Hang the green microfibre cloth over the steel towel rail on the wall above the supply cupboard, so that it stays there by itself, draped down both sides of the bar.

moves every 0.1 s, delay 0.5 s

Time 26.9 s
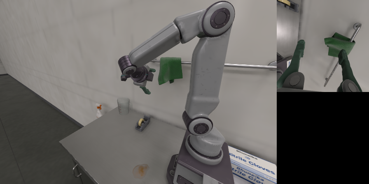C522 R515538377542546578521411541100

done
